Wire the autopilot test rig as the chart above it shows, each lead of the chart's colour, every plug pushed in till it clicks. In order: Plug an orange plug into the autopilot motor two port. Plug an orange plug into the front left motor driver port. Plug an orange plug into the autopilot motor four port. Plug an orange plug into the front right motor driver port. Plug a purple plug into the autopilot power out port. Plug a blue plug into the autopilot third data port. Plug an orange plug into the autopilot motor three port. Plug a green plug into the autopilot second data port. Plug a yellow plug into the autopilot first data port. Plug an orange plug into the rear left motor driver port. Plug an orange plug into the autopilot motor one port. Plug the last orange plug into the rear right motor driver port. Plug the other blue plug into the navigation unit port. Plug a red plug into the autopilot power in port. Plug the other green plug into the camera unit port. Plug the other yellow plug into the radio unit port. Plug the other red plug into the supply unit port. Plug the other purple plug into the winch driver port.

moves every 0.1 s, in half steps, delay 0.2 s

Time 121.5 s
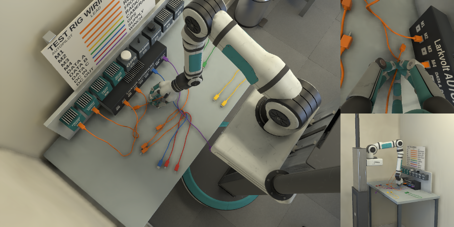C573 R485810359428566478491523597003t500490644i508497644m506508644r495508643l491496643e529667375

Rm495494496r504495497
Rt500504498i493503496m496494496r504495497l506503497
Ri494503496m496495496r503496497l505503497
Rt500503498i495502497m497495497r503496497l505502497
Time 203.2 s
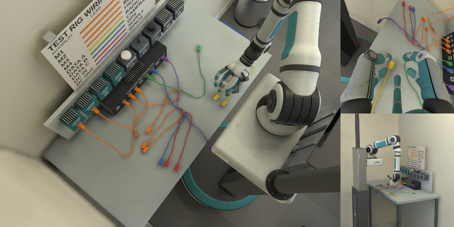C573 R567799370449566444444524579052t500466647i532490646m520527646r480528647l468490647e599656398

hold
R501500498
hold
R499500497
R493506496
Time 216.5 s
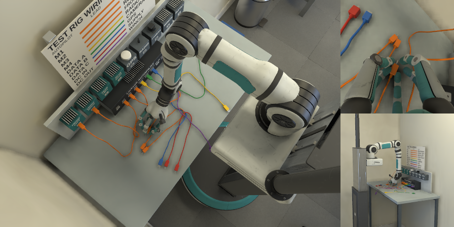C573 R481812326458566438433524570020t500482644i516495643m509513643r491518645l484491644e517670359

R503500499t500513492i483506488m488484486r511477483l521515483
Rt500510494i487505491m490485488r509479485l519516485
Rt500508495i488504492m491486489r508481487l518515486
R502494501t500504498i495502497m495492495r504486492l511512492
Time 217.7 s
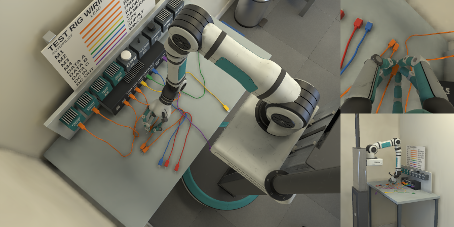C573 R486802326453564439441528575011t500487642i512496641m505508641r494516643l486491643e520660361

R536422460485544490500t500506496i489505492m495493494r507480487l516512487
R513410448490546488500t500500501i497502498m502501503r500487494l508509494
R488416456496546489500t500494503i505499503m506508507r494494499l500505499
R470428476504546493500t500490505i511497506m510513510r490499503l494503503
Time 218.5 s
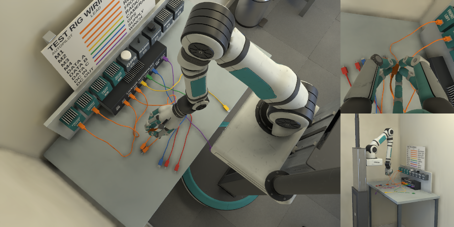C573 R484773319430568478505535593020t500481644i518495644m508513644r491518645l481492645e526629334

R433486558513552506500t500518488i476507482m486480481l527513479
R436490553513550506500t500510494i485505489m488485487r509478484l522515484
R441494546512550508500
R444496539512548508500t500510494i482506487m487483484r511477482l523517481
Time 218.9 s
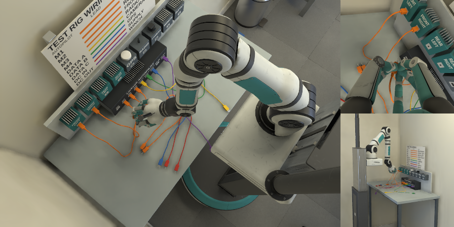C573 R469770333426566511539529588004t500492639i509498639m504507640r496514642l488488642e525627324

R452500534512544508500t500510493r511477481
R455504531510542507500m488483483
R455508531507536504500
R456508529505528503500t500510493i481505486
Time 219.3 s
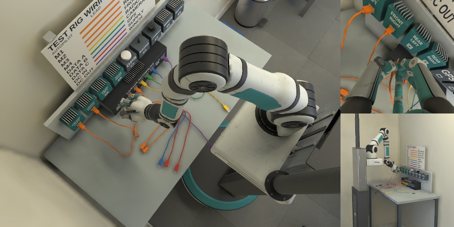C573 R457770341431560541565526572004t500492639i509498639m504507641r496514642l488488643e520632316

R464504527504516502500
R474500521502508501500
R487496513
hold
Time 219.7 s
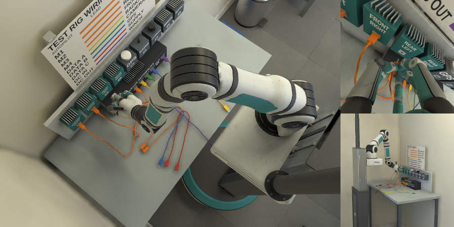C573 R449771347437558551574525562004t500492639i509498639m504507641r496514642l488488643e517637315

R502498501
hold
hold
hold
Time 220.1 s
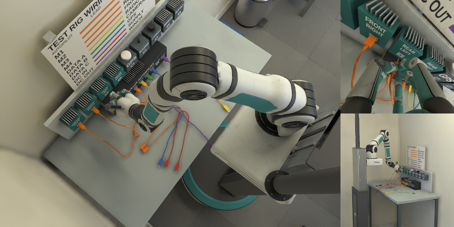C573 R449771348437558552574525562004t500492639i509498639m504507641r496514642l488488643e517637315

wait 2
R500498504
R498496508499502502500
R496496509
R495498506
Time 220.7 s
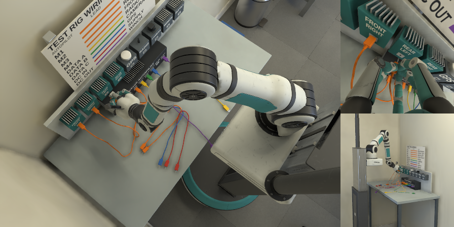C573 R448771348437558552574525562004t500492639i509498639m504507641r496514642l488488643e517637316

R495498506
R495498506
R494498508
R491496509
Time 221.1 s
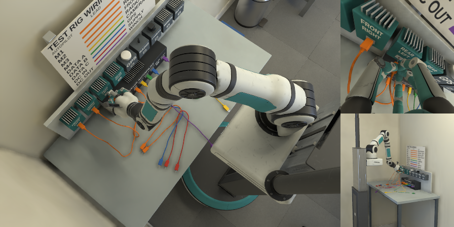C573 R446771350437558552575526562004t500492639i509498639m504507641r496514642l488488643e516638317

R494496508
R496496504500500500500m489483484
hold
hold
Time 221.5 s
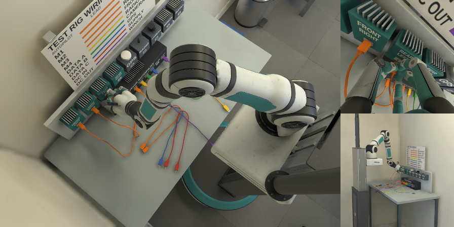C573 R445771351437558552575525562004t500492639i508498639m504507640r496514642l488488643e516638317

R487496512497500496500
R480494517494500495500
R479494519496500496500
R480496517497500496500
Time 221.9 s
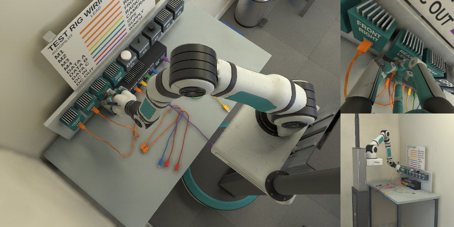C573 R444771351439561551575524561004t500492639i508498639m504507640r495513642l488488643e517637318

R482496513
R485498512
hold
hold
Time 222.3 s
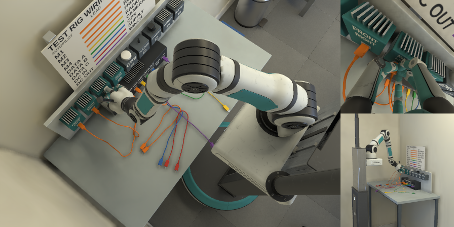C573 R443771352441564549576523561004t500492639i508498639m503507640r495513642l488488643e518636319

hold
hold
hold
R496500504t500509493i483504487m490484485r512478482l523516481
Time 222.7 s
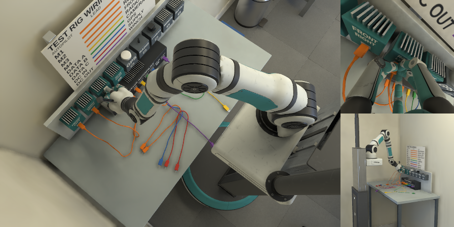C573 R443771352440563549576523561004t500492639i508498639m503507640r495513642l488488643e518636319

R502500501t500500499i493501495m497493494r505487491l513512490
R505498498t500486505i510496504m507508503r495502501l496505500
R508498497t500479507i519493507m513517506r488511504l485501504
R511498496t500481506i521493507m513517506r488511504l483501504
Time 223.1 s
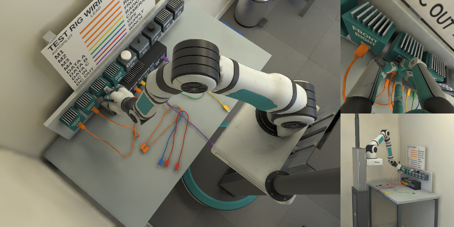C573 R443771352440563550576524561005t500491640i509497639m504507640r495514642l488488643e518636319

R513498493i522493507r488510504l483502504
R513494491t500496501i520494506r494505502l489502502
R519494489t500498500i517494504m502502501r497501500l497501500
R526494484i513496503m501501501
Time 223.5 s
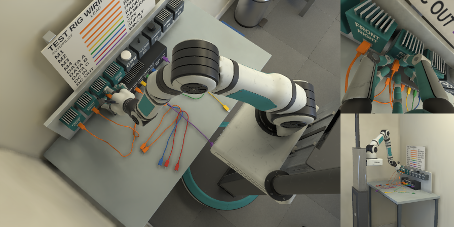C573 R445771351440563550576524561042t500471646i526492645m516523646r483524647l471490647e518635318

R530490479i504499501
R537482476500498500500t500499501i495502499
R542478474502494501500t500497501i494502498m502503500r499503500l498499500
R552480477505484498500t500496500
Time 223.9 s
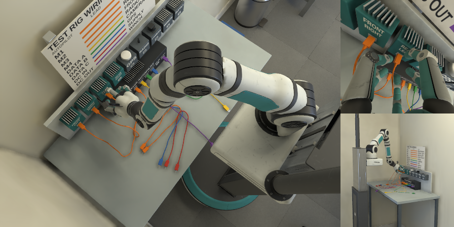C573 R450769347440563549575524561045t500470646i538488649m518525647r481525646l470490646e521632315

R558484478508470497500t500497500
R557494480506460496500
R553508475504454496500
R550522463501450494500
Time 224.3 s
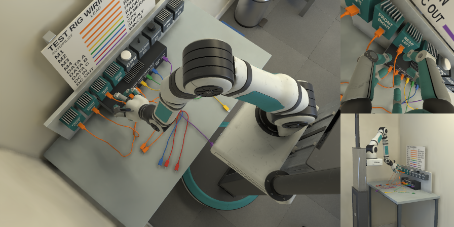C573 R461766341433562541564520574051t500466647i533489647m520527647r481527646l468489647e525627316

R549534451496448494500
R547544443495448493500
R545554437495448493500
R544558439495448493500
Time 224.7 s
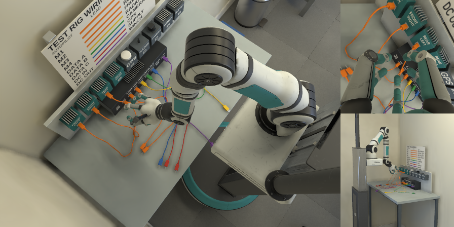C573 R472771331425565514533518593052t500466647i533489647m520528647r480527646l468489647e523630322

R544558444492448494500
R539554448490448497500
R530550453491448500500
R520542461492450503500
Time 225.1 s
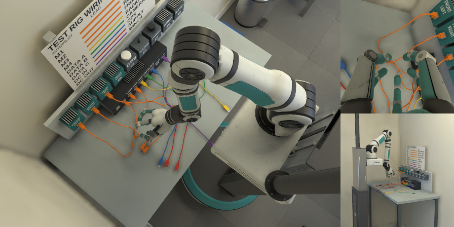C573 R481784317429569483497521598052t500466647i533489647m520528647r480527646l468489647e516641331

R511538470494452504500
R505534478498458504500
R497532483501468503500
R493530487501478503500
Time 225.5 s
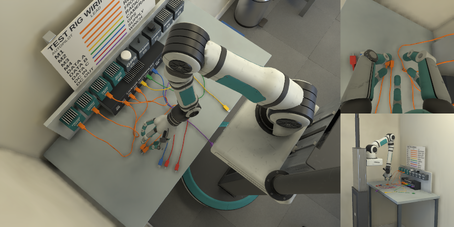C573 R485793307440566455462525589052t500466647i533489647m520528647r480527646l468489647e513652339

R492526489501486503500
R496514494
hold
hold
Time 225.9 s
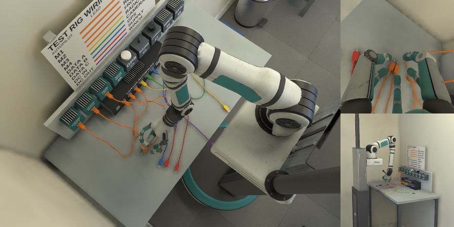C573 R483800304446565447449523582052t500466647i533489647m520528647r480527646l468489647e511657339

R500512504t500502500i498501500m499498500r500499500l502501500
R496526504t500506500i495502500m497495500r502496500l505502500
R496528504t500509500i491503500m495493500r505493500l508503500
R498524504t500505500i495501500m497495500r506492500l505502500
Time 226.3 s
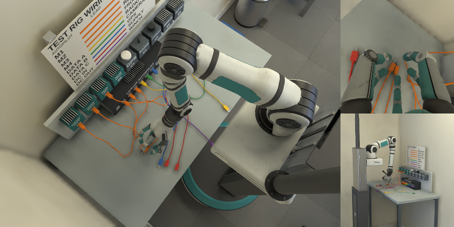C573 R483802305446565448449523583051t500467647i532490647m519527647r480527646l468490647e510660340

R501522503t500505500i494502500m496495500r503496500l505502500
R502520501t500502500i498501500m499498500l502501500
R502516501t500507497i491503496m494493496r504494496l509503496
R503516499t500501500i498500500m499498500r501499500l501500500
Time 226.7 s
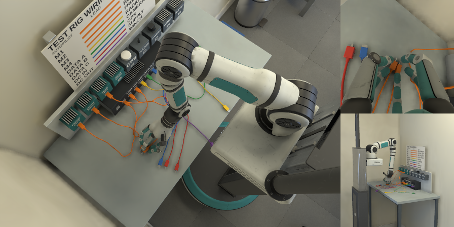C573 R482808305446565447449523582035t500474647i525492647m515521647r485520646l475492647e509666340

R502514501t500503499i496501498m497496498r502497499l504501499
R503512499t500506497i491503495m494492495r505493496l509503496
R504508500t500501501i499500501m500500501r499501502l500500501
R505504498t500502502i498501502m499499502r499500503l502500502
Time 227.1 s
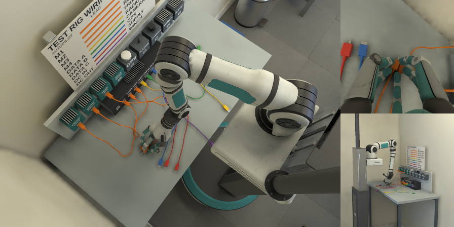C573 R481811305445565448449523583026t500478646i521493645m512517646r489516644l479493646e508669341

R506502496i501500504
R508504497t500504500i498501501m499498501r498500503l502501501
R510504498t500505499i496501500m497496500r500497501l504502500
R511504496t500502499i497501499m499498499r498498500l502501499
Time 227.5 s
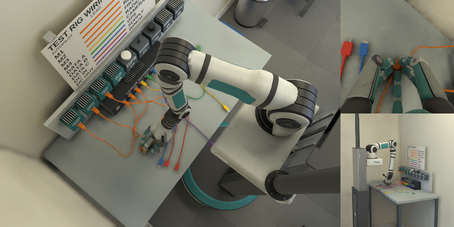C573 R482813305445565448448523583021t500481647i518494647m511515647r491515646l483494647e508670340

R512502490t500510495i486504492m492489492r506489493l512504493
R513502487t500517490i476508484m486481484r512481485l521507485
R508500484500498500500t500518489i476508482m485480483r513479483l523508483
R501498485500494500500t500514491i481506486m488483486r511481485l520509485
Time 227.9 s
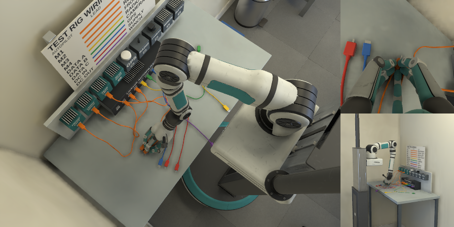C573 R484813303446566448449523583008t500487644i510496644m507509643r494511644l489495644e508671339

R489498481500490500500t500512492i484506488m489485487r510483486l519509486
R482498478500488500500t500511493i485505489m489486489r509484488l518508487
R482496478500490500500i486505490m490487489r508485489l517508488
R489496481500492500500t500510493m490487490l516508488
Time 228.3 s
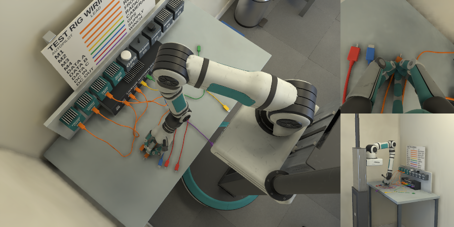C573 R483814299449566445444523580004t500490643i507497642m506507642r496510643l490495643e507671335

R496496491t500503497i495502495m496495495r503492494l508505494
R501494498t500488501i511497501m506509501r493506500l491499500
R504490502t500483502i523493504m513519504r486516503l479495503
R502488501t500482503i523493505m513519505r486517504l478495504
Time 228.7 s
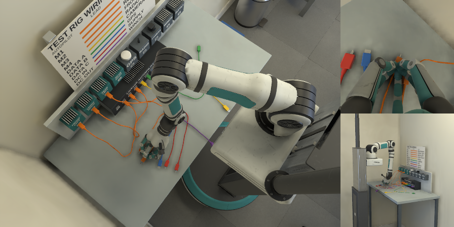C573 R480813296451566443441523577006t500488643i508497642m506508643r495510643l490495644e506670333

R499482497t500485502i517495504m510514503l483495503
R498478495t500492501r492510502l487497502
R496476494r496504500l494498500
R498474495m501501500r499501500l498500500
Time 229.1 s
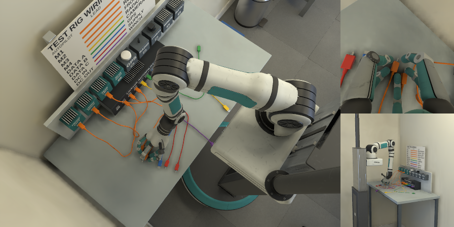C573 R480810296451566443441523577047t500468646i530490646m519526647r482526647l470490646e507667332

R501476498l501500500
R503476499
R507476499
R511476501
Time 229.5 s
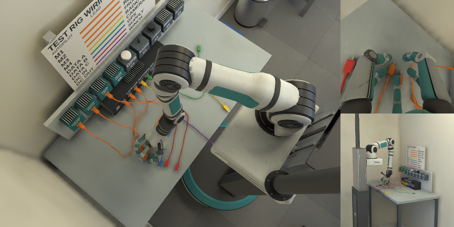C573 R479805295451566443441523577052t500466646i532490647m520527646r480528647l467489647e508662331

R515476501
R515478501
R511486501
hold
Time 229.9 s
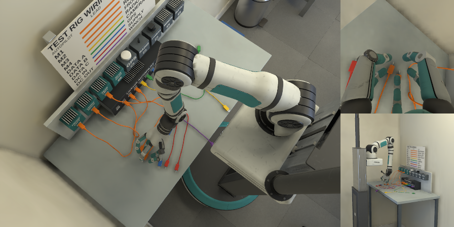C573 R481800295451566443441523577052t500466646i532490647m520527646r480528647l467489647e509657332

hold
R501506507499496502500t500501500i498501500m499499500r501498500l502501500
R500514513499492502500i497501499m498498499r502497499l503501499
R499524515500488500500t500507498i489503496m494491497r507491496l511504496
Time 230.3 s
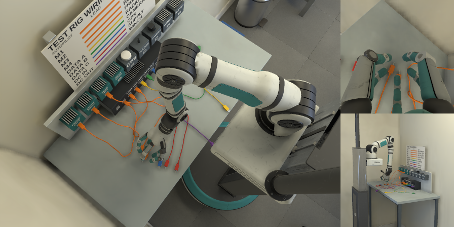C573 R482800295451566442440523577052t500466646i532490647m520527646r480528647l467489647e509657333

R499528515500488500500t500501500i499500500m499499500r501499500l501501500
R500528513500490500500t500504499i494502498m497495498r504495498l506502498
R500526509500494500500t500498501i505499502m502503502r497503502l496499502
R502520505
